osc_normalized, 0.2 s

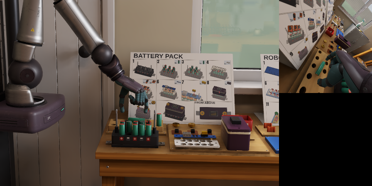R 411 156 71, 1 1 -100, 99 10 1, 48, tips 15 4 124, 14 90 125, 6 43 74, -10 40 66, -22 39 60. Base. Camera 734 -1326 475, -20 96 -22, 98 20 1

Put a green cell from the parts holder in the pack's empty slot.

[-0.016, 0.003, 0.003, -0.108, -0.052, 0.194, 0.36, 0.000, 0.077, 0.000, 0.000, -0.067, 0.000, 0.000, 0.000, 0.000, 0.000, 0.000, 0.000, 0.000, 0.000, 0.000, 0.000, 0.000, 0.000]
